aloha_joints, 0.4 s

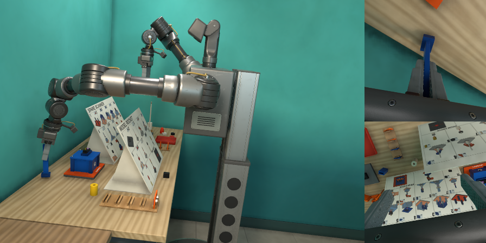R joints 136 27 -87 128 -81 46 -165, 354 -157 413, 0 0 -100, 0 100 0, 110. L joints 94 14 -113 61 -68 2 162, 682 212 95, 19 8 -98, -37 93 0, 7. Torso joints 721. Base. Camera 120 1257 546, 2 -97 -23, -99 -4 10
[1.633, 0.244, -1.976, 1.072, -1.183, 0.038, 2.819, 0.07, 2.366, 0.477, -1.523, 2.231, -1.416, 0.805, -2.873, 1.00, 0.721, 0.000, 0.000, 0.000]

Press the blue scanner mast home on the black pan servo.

[1.737, 0.257, -1.974, 1.132, -1.246, 0.098, 2.849, 0.00, 2.367, 0.477, -1.523, 2.231, -1.417, 0.806, -2.874, 1.00, 0.721, 0.000, 0.000, 0.000]
